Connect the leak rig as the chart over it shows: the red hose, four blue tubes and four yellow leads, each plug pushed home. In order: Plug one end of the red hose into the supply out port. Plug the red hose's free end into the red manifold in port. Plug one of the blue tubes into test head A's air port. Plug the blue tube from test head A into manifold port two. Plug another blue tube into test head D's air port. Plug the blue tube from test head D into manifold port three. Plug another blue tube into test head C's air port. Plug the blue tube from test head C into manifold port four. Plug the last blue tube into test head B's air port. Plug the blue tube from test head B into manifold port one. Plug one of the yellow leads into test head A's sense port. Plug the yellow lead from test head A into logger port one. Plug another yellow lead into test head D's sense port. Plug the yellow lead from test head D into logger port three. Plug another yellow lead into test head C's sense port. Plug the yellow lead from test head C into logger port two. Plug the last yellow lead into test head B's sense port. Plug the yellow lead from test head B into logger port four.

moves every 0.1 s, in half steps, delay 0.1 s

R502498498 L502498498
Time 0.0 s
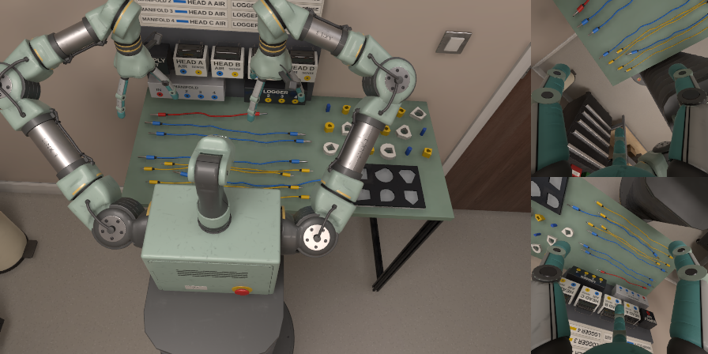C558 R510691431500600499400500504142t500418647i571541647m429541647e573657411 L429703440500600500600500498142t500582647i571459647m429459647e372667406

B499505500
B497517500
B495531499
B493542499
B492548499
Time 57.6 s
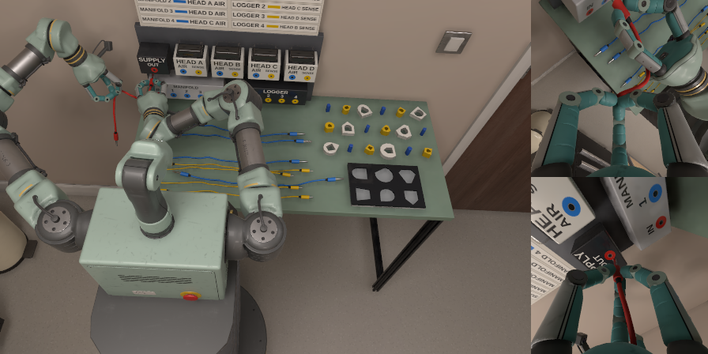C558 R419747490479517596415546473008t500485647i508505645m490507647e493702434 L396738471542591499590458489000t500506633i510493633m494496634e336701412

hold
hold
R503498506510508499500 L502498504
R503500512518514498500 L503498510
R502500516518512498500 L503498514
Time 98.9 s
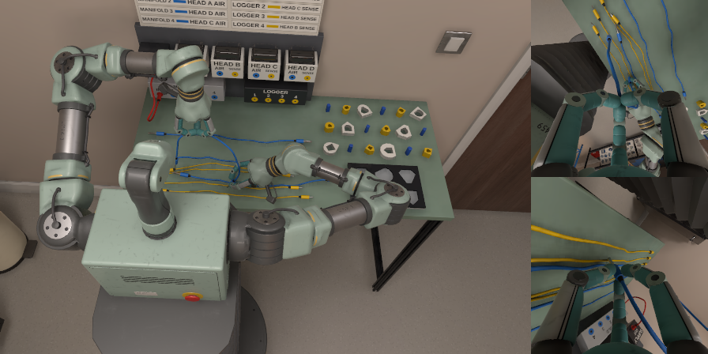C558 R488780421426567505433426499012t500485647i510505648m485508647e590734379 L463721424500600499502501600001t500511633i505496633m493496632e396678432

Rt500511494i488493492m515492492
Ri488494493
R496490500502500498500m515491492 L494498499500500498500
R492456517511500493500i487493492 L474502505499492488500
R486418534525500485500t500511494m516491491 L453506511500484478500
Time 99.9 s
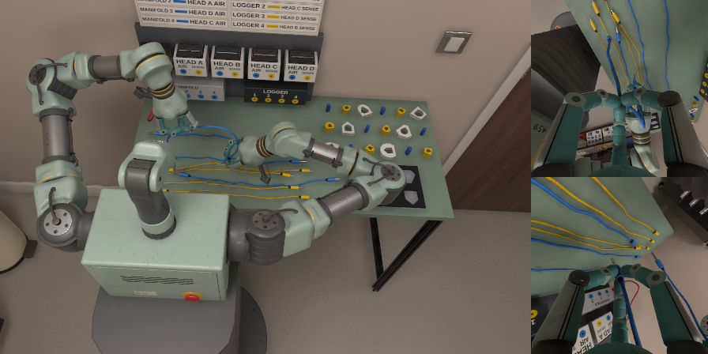C558 R484760432435573522424437484009t500489646i509505646m487508646e585725392 L451723428520598499488504599001t500511633i505496633m493496632e375691433

R439424555540502478500t500513493m518490489 L416508519491476471500
R438432555542502477500i484492490 L416510519491476475500
R442440555542502477500 L422510519490478481500
R449450550542502477500t500514493m519489489 L434508519491478489500
R456462543540502478500m519489488 L448506518489478495500
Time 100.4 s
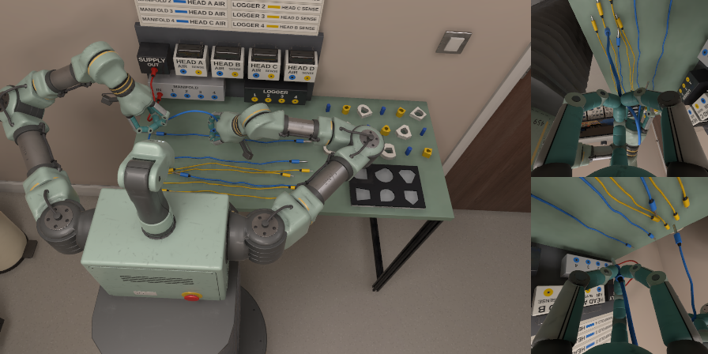C558 R472744446449573545414459469008t500489646i509505646m487508646e570714411 L434725432540591498472514595001t500511633i505496633m493496632e351706425

R464476536540502478500i483492489 L462506518490478499500
R469488531542502477500 L472506517490478501500
R471494527542502477500 L476506517490478501500
R473498525542502477500 L480506518490478501500
R473500525542502477500t500514492i482490488 L480506518490478501500
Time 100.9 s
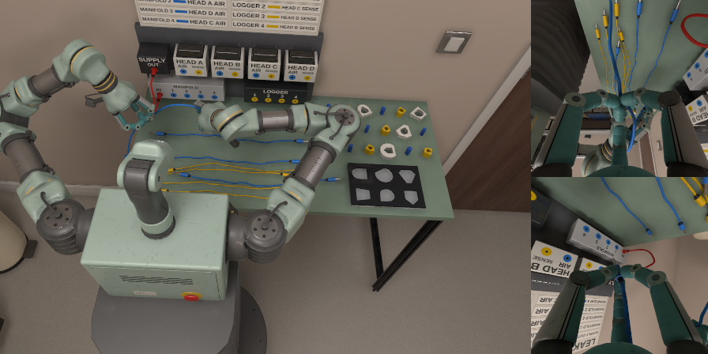C558 R464739455461564567409485461008t500489646i509505646m487508646e556709422 L425727437543590498457522588001t500511633i505496633m493496632e343710419

R473504525542502477500 L480508518490478501500
R469504529540502478500 L480508518490478501500
R465504532540502478500 L480508518490478501500
R462502538540502478500 L476506517490478501500
R459502545542502477500e432524523 L470506517490478501500e489504493
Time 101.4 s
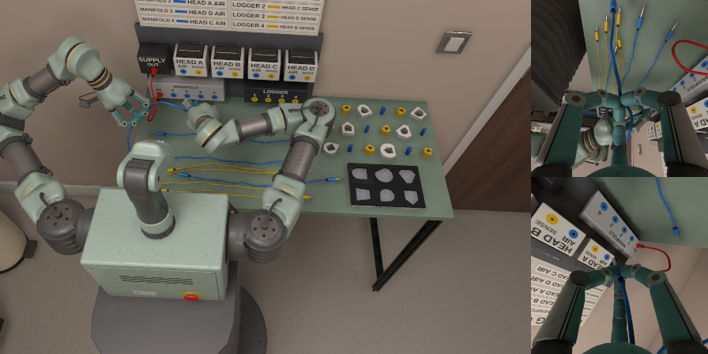C558 R458740461471548583408510462008t500489646i509504646m487508646e542712429 L421729441543590498444528578001t500511633i505496633m493496632e341711417

R455504553540502478500 L466506518490476501500
R452506557538502478500 L465508516490476501500
R456512563534502480500 L471504511490478501500
R465516566529502485500 L480502504490478501500
R475522569523502487500e467502508 L492498501490478501500
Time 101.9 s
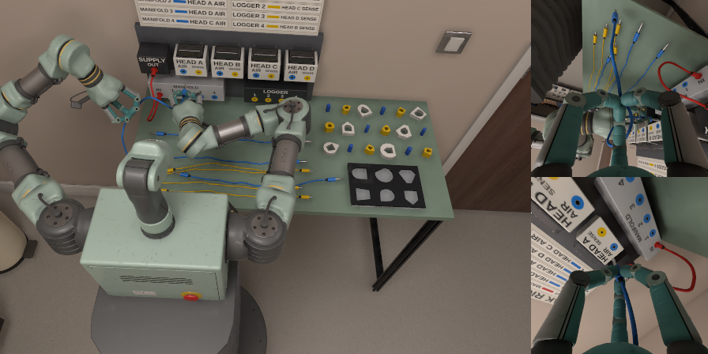C558 R447741475479524595412538471008t500489646i509504646m487508646e527717434 L413732445543590499430534563001t500511633i505496633m493496632e337712414

R483524566519500490500e468496505 L500498498490478501500
R491518547
hold
L502498498500498500500
hold
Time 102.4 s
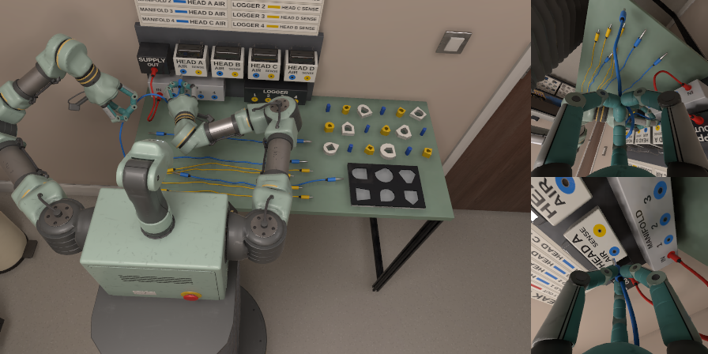C558 R443745487481513597415547477008t500489646i509504646m487508646e522717435 L412732446542591498423537552001t500511633i505496633m493496632e336713414

L502496498
hold
hold
R504496498 L504496498
R506494497 L508496497
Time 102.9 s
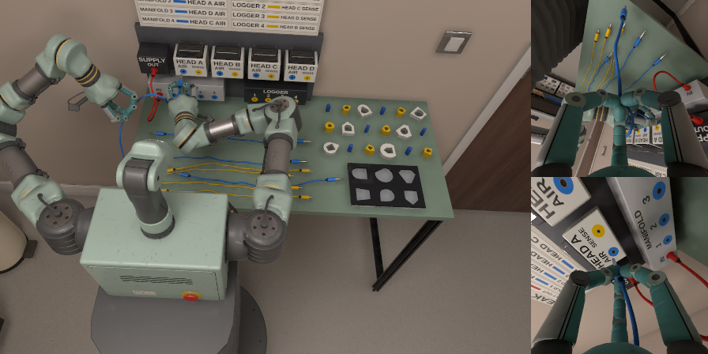C558 R443745487481514597415547476008t500489646i509504646m487508646e522717435 L412732446543590499423537552001t500511633i505496633m493496632e336713414

hold
L506498497
hold
hold
R505500510498502500500 L503498508
R506504521494502501500 L502498518
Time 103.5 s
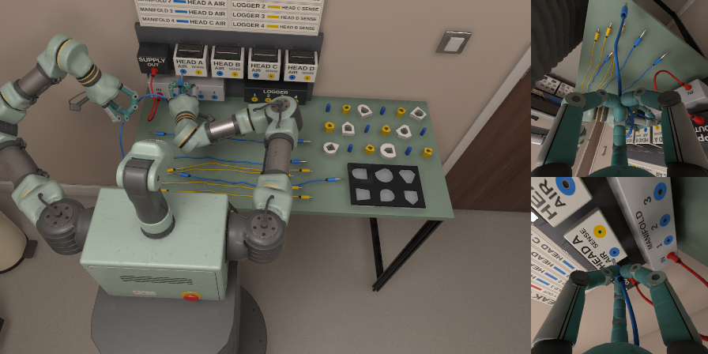C558 R443745487481514597415547476008t500489646i509504646m487508646e522717435 L412732446543590499423537552001t500511633i505496633m493496632e337713414

R507504525 L502496522
R506502521 L502496518
R504498516 L503496512
R501498512 L503498510
hold
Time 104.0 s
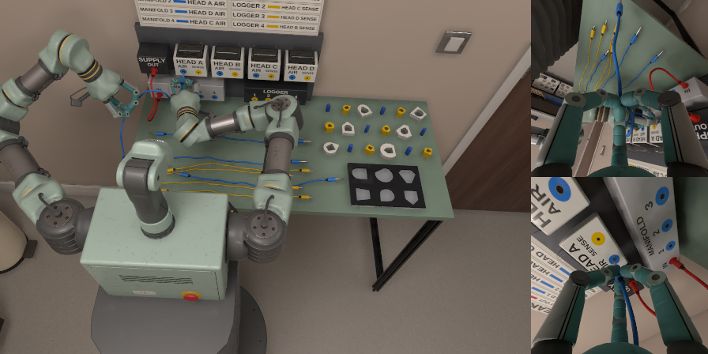C558 R444746492481516597415546476008t500489646i509504646m487508646e522716435 L412732450543590499423537552001t500511633i505496633m493496632e338712415

hold
hold
R504496498 L502496498
hold
hold
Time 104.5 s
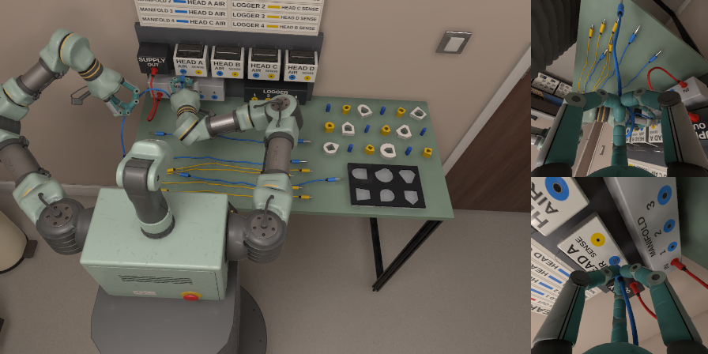C558 R444746493481516597415546476008t500489646i509504646m487508646e522715435 L412732451543590499423537552001t500511633i505496633m493496632e338712416

hold
hold
hold
hold
hold
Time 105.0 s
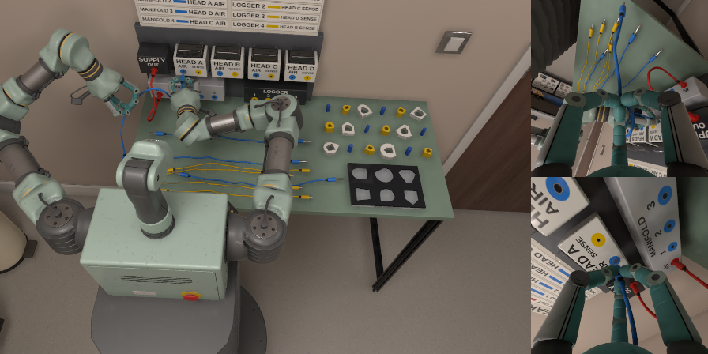C558 R444746493481516597415546476008t500489646i509504646m487508646e522715435 L412732451543590499423537552001t500511633i505496633m493496632e338712415

hold
hold
hold
R501498508502504500500t500520488i475487481m526484481 L503498506t500492494i490506492m508505494
R500498520t500522486i473485478m528483479 L504498516t500487490i484510485m514508488
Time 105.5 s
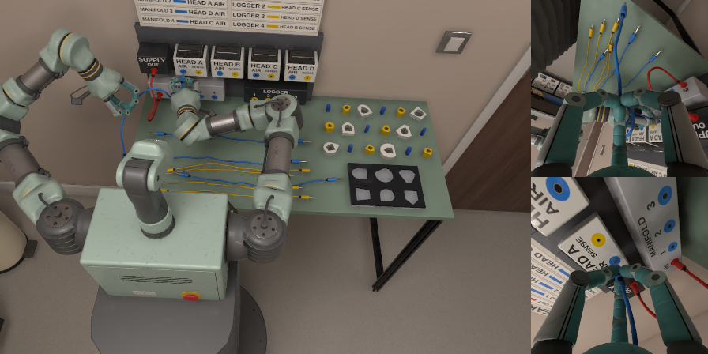C558 R444746493481516597415546476008t500489646i509504646m487508646e522715435 L412732451543590499423537552001t500511633i505496633m493496632e338712415

R501496530502504500500i472485478m529483478 L503498524t500484487i481512480m518510483
R504496534502504500500t500522486 L503498528
R506496536e488486503 L503498530t500484487i481512480
R506496538 L505500528
R505496532 L504500520
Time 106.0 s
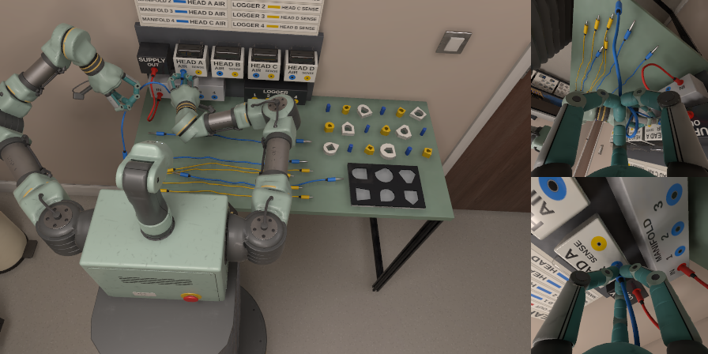C558 R444746499484515597414547478007t500491645i509504645m488509646e520715435 L412732456543590499423537552000t500510633i505497633m494497631e340711417

hold
R505496513
R505496510 L502498496
R506496501 L501498490
R506496495 L500498484
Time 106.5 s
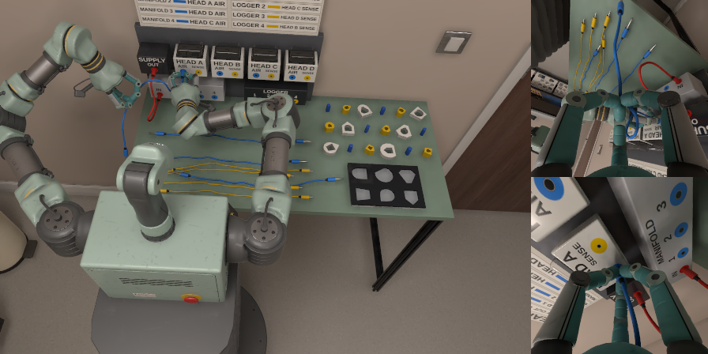C558 R444747500483516597414547478006t500491645i509503645m489510646e520714435 L412732458543590499423537552000t500510633i505497633m494497631e342711418

R506496495
hold
L503496494
hold
hold
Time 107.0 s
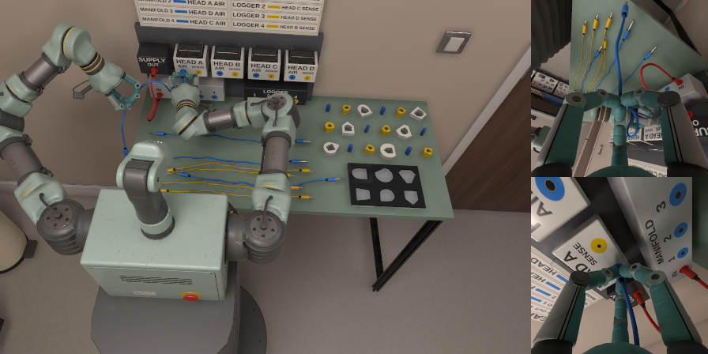C558 R444747500484515597414547478007t500491645i509503645m488510646e520715435 L412732457543590499423537552000t500510633i505497633m494497631e341711417

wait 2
Rt500517489i475488481m525482481
Rt500504495i489496492m511490491
Rt500488501i507506500m495500499
Rt500483502i513510502m489503501
Rt500483503i515511502m488504501
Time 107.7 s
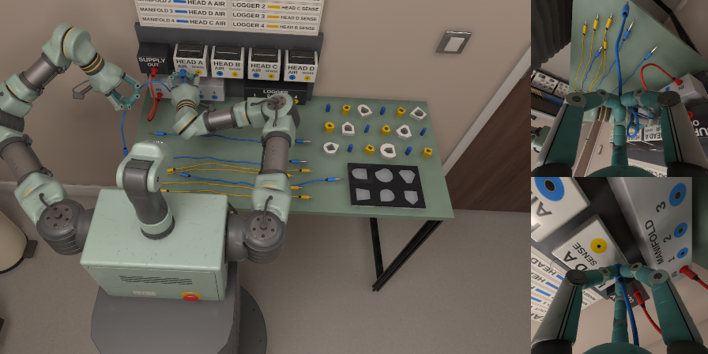C558 R444747500484515598414547479014t500485645i512505644m486510645e520715435 L412732456543590499423537552000t500510633i505497633m494497631e340711417

Rt500492501i510507501m490504501
R500496496i504502500m497502500
Rt500501500
Ri499500500
Rm501499500
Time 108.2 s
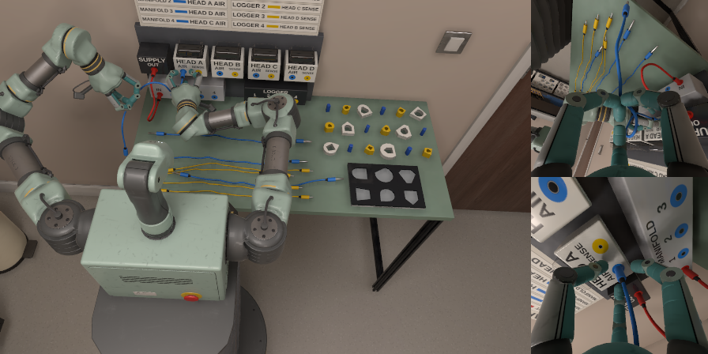C558 R444746500484515598414547479039t500473647i524513646m476514646e520715435 L412732456543590499423537552000t500510633i505497633m494497631e340711417

R506492483498500500500m501499500
R516482458494498503500m501499500 Lm518510483
R525470437489498507500t500491500i508504501m493504501
R534458424481500512500t500489500i510505500m489507500e549474491 Le504502504
R540450421474500517500m488507500e553460486
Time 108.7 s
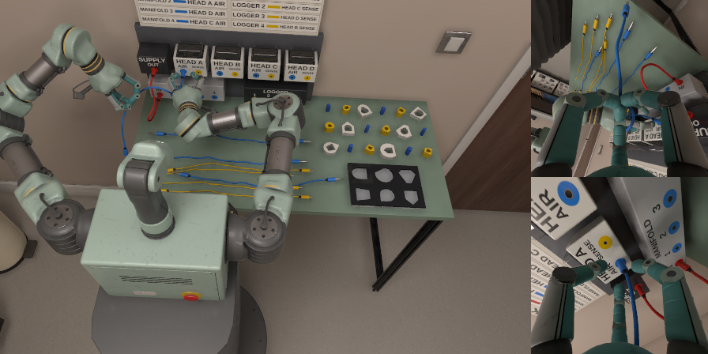C558 R447743493483519597413544476045t500469647i526515647m474515647e524714434 L412732456543590499423537552000t500510633i505497633m494497631e340711417

R542448423466500522500m494504500
R540456425462500524500m499501500 L504498496
R539464429461500526500m502499500 L505496493498496500500
R535476432460498524500 L511496487496492500500
R529488435460498524500 L516498478492484501500
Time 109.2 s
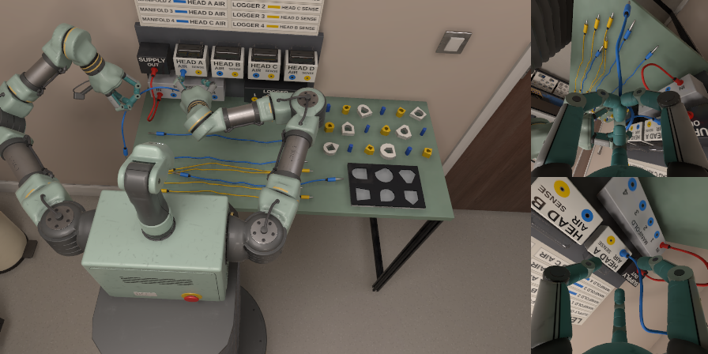C558 R454735478478538590408524468060t500463647i533519646m466520647e536704431 L412732456543590499423537551000t500510633i505497633m494497632e341712418

R525494437460498524500 L525498469490478501500
R523500437459498527500 L532498458486470500500
R522502439459498527500 L535500450484466500500
R524504439460498524500 L536500446482462500500
R524504439460498524500 L533504450484466500500
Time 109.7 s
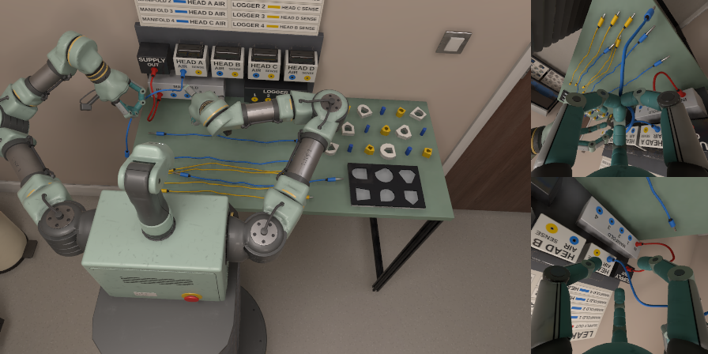C558 R460735463467559573407492464059t500463647i533519646m467519647e548700425 L418732448543590499414541531000t500510633i505497633m494497631e342714418

R525502437460500524500 L528506459486472500500
R525502437460500524500 L521512472490480501500
R524502439460498524500 L514516480494488501500
R524504441460498524500 L509520489496494500500
R524504441459498527500 L505524493
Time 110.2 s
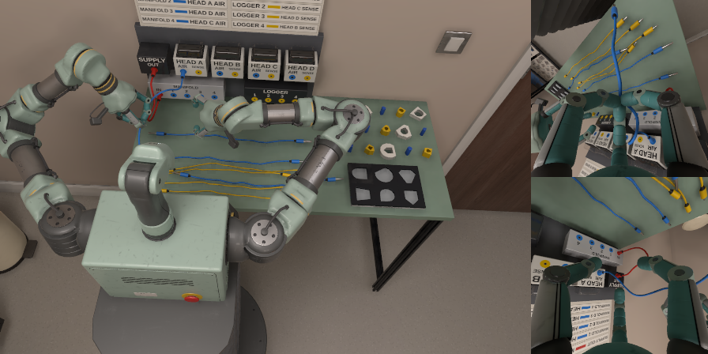C558 R465737451455570555411468469059t500463647i533519646m467519647e560700418 L423734441543591499410542512000t500510633i505497633m494497631e344718420

R524506441461498526500 L506524497
R522506441461498526500 L512520497
R518514442462498524500 L522516496
R510526445462498522500 L532512497
R496546448464498522500 L540506496
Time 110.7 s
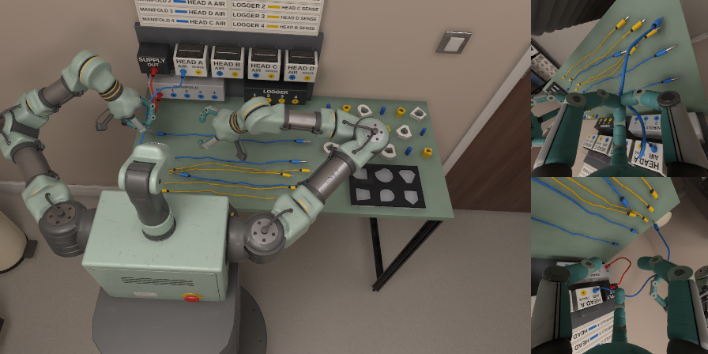C558 R469739436439573531421442483059t500463647i533519646m467519647e573705408 L426740441543590499410543511000t500510633i505497633m494497631e345722420

R479566452468498520500 L544502497
R463586456470498519500 L538500498
R451602457472498517500 L524498497
R445612460474498517500
R443614460476500517500
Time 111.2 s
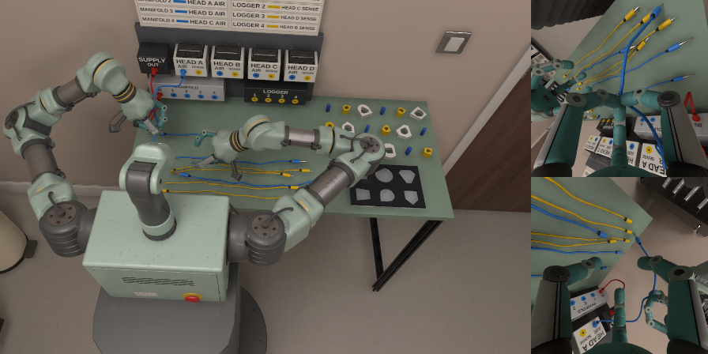C558 R463756426429569513430428498059t500463647i533519646m467519647e574720407 L433741441542591498410542511000t500510633i505497633m494497631e351723425

R454592467479500514500
R474554479
hold
R498502496
hold
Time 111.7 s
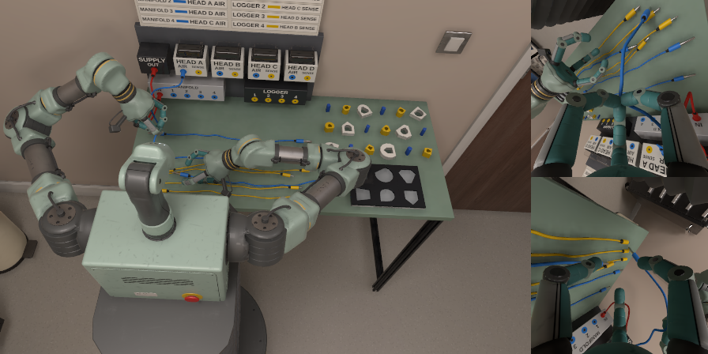C558 R456771422424564505436423506059t500463647i533519646m467519647e570737408 L433740441543590499410542511000t500510633i505497633m494497631e351723425

hold
hold
hold
R498498498 L498498498
hold
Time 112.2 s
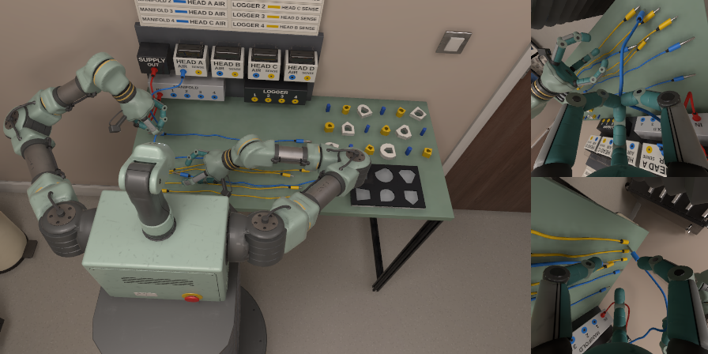C558 R456771422424564505436423506059t500463647i533519646m467519647e570737408 L433740441543590499410543511000t500510633i505497633m494497631e351723425

L498498498
hold
hold
hold
hold
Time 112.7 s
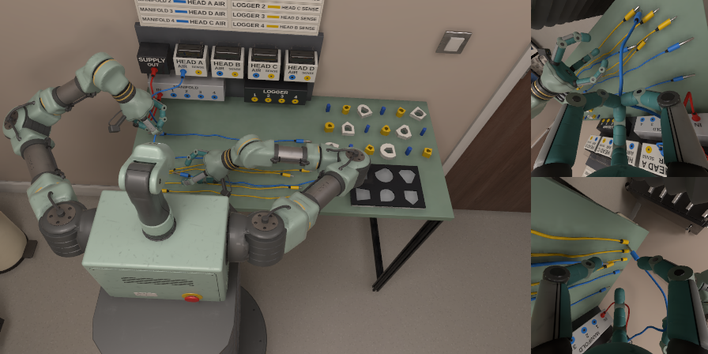C558 R456771422424564505436423506059t500463647i533519646m467519647e569737408 L433741441543590499410543511000t500510633i505497633m494497631e351723425

hold
hold
hold
Lt500484487
hold
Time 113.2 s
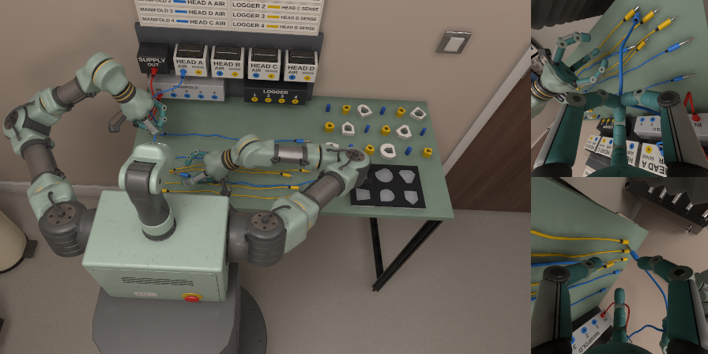C558 R456771422424564505436423506059t500463647i533519646m467519647e569737408 L433741441543590499410543511000t500510633i505497633m494497631e351723425

hold
hold
L503498494
L507498489
hold
hold
